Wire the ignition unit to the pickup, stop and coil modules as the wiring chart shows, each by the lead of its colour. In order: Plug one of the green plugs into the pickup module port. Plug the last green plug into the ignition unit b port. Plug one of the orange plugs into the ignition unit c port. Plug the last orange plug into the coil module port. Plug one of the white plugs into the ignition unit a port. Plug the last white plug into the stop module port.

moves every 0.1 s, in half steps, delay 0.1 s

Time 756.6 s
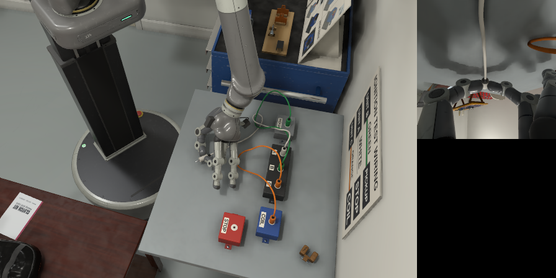C557 R495738387456581462548486414007t500481658i530616664m500512660r470616664e494603464

R498474501i500492505r500492505
Ri500492505r500492505
Ri500492505r500492505
Ri500492505r500492505
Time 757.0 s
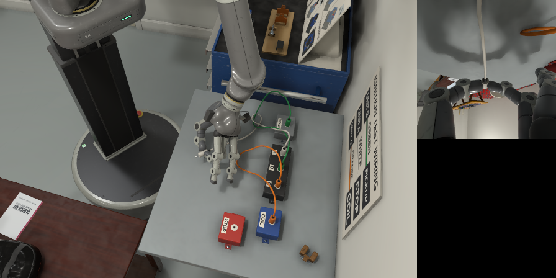C557 R495732387456581462548486413007t500481658i530606670m500512660r470606670e493598465

R500496497i500492504r500492504
R502478493495502494500
R504460485493504483500
R509454471486508468500i500498501r500498501
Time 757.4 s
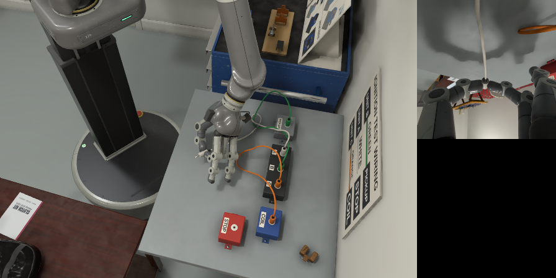C557 R495731386457582461547484413007t500481658i530597676m500512660r470597675e492597465

R513454453483512453500
R515460442484514445500t500509495m500486491
R517468435483516440500t500511494m500483490
R519476434488518437500t500513493m500481488
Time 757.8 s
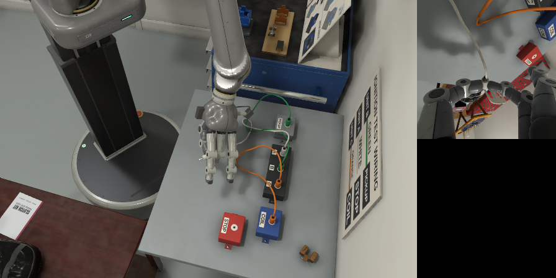C557 R499721377481587454531461413007t500481658i530595676m500511660r470595676e485584465

R518482433493516436500t500514492m500478486
R516486431494516438500t500516491m500476484
R518490433498514440500t500517489m500474481e448482402
R520494436503512440500e446494396
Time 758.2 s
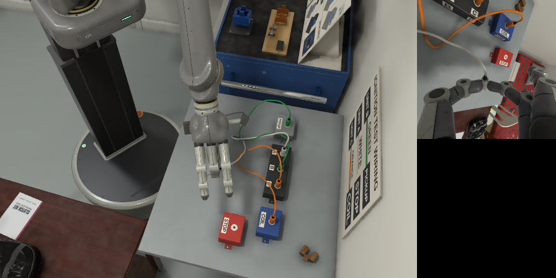C557 R504717362515584448497448414007t500481658i530595676m500511660r470595676e476577451

R518498440508510440500t500519488m500473481e450508398
R517502435509510439500e454526400
R520506433513508436500e460544398
R522512435517506435500e464560397
